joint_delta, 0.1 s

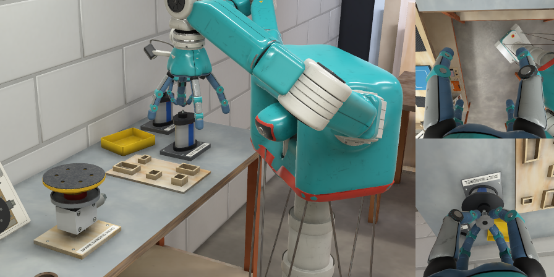R joints 62 130 -79 128 -73 66 -160, 231 -529 175, 1 0 -100, 99 -17 0, 24, tips 0 -19 122, 19 0 123, 0 19 122, -19 0 123. L joints 103 68 -59 94 -65 115 -34, 417 276 419, 0 0 -100, 0 -100 0, 126, tips 0 73 123, 73 0 123, 0 -73 123, -73 0 123. Torso joints 453. Base. Camera 701 1379 801, -26 -90 -36, -96 28 1

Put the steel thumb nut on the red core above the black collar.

R492494492500489489502485t500521487i468500479m500469479r532500478 L500501500501500500500500 B500500500
